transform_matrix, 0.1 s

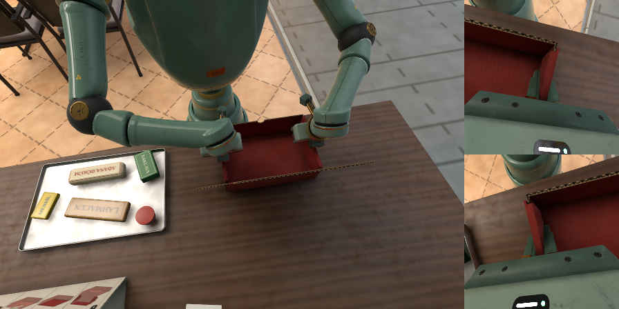R 361 -53 839, -38 6 -92, 16 99 0, 9. L 401 204 836, -39 7 -92, 17 99 0, 9. Base. Camera 750 -112 1482, -49 11 -86, 31 95 -5
right matrix: -0.910 0.160 -0.383 0.361 0.147 0.987 0.061 -0.053 0.387 -0.001 -0.922 0.839; gripper: 0.009
left matrix: -0.904 0.167 -0.393 0.401 0.153 0.986 0.068 0.204 0.399 0.001 -0.917 0.836; gripper: 0.009
base: 0.000 0.000 0.000

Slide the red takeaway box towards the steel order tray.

right matrix: -0.916 0.142 -0.376 0.373 0.132 0.990 0.053 -0.069 0.380 -0.001 -0.925 0.834; gripper: 0.008
left matrix: -0.910 0.150 -0.386 0.407 0.134 0.989 0.068 0.190 0.392 0.010 -0.920 0.833; gripper: 0.002
